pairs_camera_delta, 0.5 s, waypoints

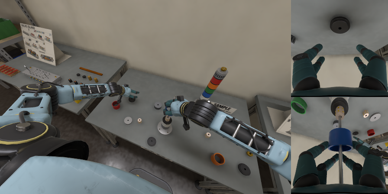R 128 42 554, -21 -4 98, -95 23 -20, 49, tips 18 -31 130, 19 35 131, -19 5 131, -19 -5 131. L -103 -38 831, 38 2 92, -83 -44 35, 80, tips 18 48 131, 19 -48 131, -19 -48 131, -19 47 131. Base. Camera 707, 0 -63 -78

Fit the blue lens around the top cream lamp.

R: position x=+0 y=+36 z=+43 grip=-15 thumb thumb_x=+0 thumb_y=+13 thumb_z=-3 index index_x=+0 index_y=-21 index_z=-4 middle middle_x=+0 middle_y=-20 middle_z=-11 ring ring_x=+0 ring_y=+20 ring_z=-11 | L: position x=+0 y=+0 z=+0 grip=-1 thumb thumb_x=+0 thumb_y=+1 thumb_z=+1 index index_x=+0 index_y=+0 index_z=+0 middle middle_x=+0 middle_y=+0 middle_z=+0 ring ring_x=+0 ring_y=+0 ring_z=+0 | base forward=+0 left=+0 turn_left=+0.0
